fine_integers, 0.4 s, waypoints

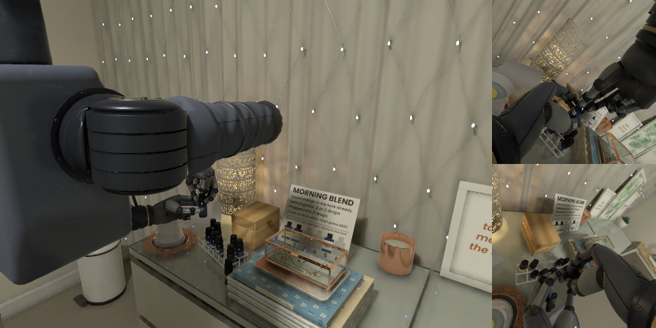R 446 42 204, 1 0 -100, 53 -85 1, 14, tips 15 31 124, 24 59 126, 7 61 125, -10 43 56, -22 42 51. L 442 47 172, 44 -90 -7, -90 -44 -1, 22, tips 15 -27 124, 24 -65 126, 6 -64 126, -10 -40 66, -22 -39 60. Base. Camera -145 -527 545, 78 55 -28, 57 -82 -1
44588,4192,20357,30155,8665,71,1358,1461,3142,12448,2400,5923,12576,653,6076,12536,-1048,4274,5601,-2189,4152,5099,44243,4735,17248,15903,-10053,14969,2228,1491,-2739,12411,2365,-6500,12565,640,-6433,12555,-1027,-3998,6628,-2165,-3871,5990,0,0,0

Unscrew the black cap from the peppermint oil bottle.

44525,4180,20334,30157,8665,74,0,1660,5111,11818,2151,4841,12178,607,5172,12135,-1069,4299,5564,-2147,4149,5100,44139,4776,17292,15898,-10058,14971,361,1909,-6288,10867,2174,-4768,11873,545,-4783,11765,-1027,-3998,6328,-2053,-3871,5678,1,0,11
